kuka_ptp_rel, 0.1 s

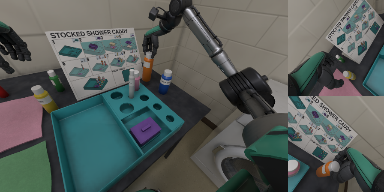R joints 87 52 -44 84 68 -85 10, 638 -309 196, 0 0 -100, 98 22 0, 30, tips 15 23 124, 22 69 126, 4 67 125, -12 61 122, -28 63 109. L joints 115 49 -79 100 79 -80 39, 585 156 230, 0 0 -100, -98 22 0, 58, tips 15 -10 125, 21 -83 125, 3 -83 125, -12 -84 122, -27 -86 109. Torso joints 171. Base. Head -26 32. Camera 177 -39 398, 63 -37 -68, -42 -90 10

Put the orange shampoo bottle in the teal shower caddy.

R: PTP_REL {A1 1.31, A2 -2.17, A3 -0.52, A4 -0.28, A5 -1.04, A6 -1.06, A7 1.58}
R: GRIP(15.7)
R: SET_index({index_x 0.0, index_y -1.0, index_z 0.0})
L: PTP_REL {A1 -0.02, A2 0.00, A3 0.00, A4 -0.05, A5 0.01, A6 0.02, A7 -0.04}
L: GRIP(58.6)
